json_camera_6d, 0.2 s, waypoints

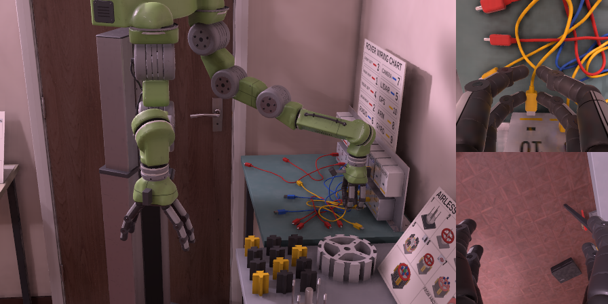R -159 190 1300, -1 93 37, 96 12 -27, 126, tips 18 -74 147, 18 74 147, -18 74 147, -18 -74 147. L 413 176 1929, -3 93 37, -9 -37 93, 7, tips 19 12 146, 18 -12 147, -18 -13 147, -18 13 147. Base. Camera 918, 1 -93 -37
{"right": {"position": [-0.159, 0.190, 1.300], "rotation": [0.291, -0.349, 0.891, 0.957, 0.115, -0.267], "gripper": 0.126, "thumb": [0.018, -0.074, 0.147], "index": [0.018, 0.074, 0.147], "middle": [-0.018, 0.074, 0.147], "ring": [-0.018, -0.074, 0.147]}, "left": {"position": [0.413, 0.176, 1.929], "rotation": [-0.996, 0.003, -0.093, -0.087, -0.367, 0.926], "gripper": 0.007, "thumb": [0.019, 0.012, 0.146], "index": [0.018, -0.012, 0.147], "middle": [-0.018, -0.013, 0.147], "ring": [-0.018, 0.013, 0.147]}, "base": [0.000, 0.000, 0.000]}

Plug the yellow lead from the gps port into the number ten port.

{"right": {"position": [-0.159, 0.190, 1.301], "rotation": [0.285, -0.347, 0.893, 0.959, 0.114, -0.261], "gripper": 0.126, "thumb": [0.018, -0.074, 0.147], "index": [0.018, 0.074, 0.147], "middle": [-0.018, 0.074, 0.147], "ring": [-0.018, -0.074, 0.147]}, "left": {"position": [0.421, 0.179, 1.932], "rotation": [-0.996, 0.009, -0.091, -0.088, -0.365, 0.927], "gripper": 0.007, "thumb": [0.019, 0.011, 0.146], "index": [0.018, -0.011, 0.146], "middle": [-0.018, 0.008, 0.137], "ring": [-0.018, -0.006, 0.139]}, "base": [0.000, 0.000, 0.000]}
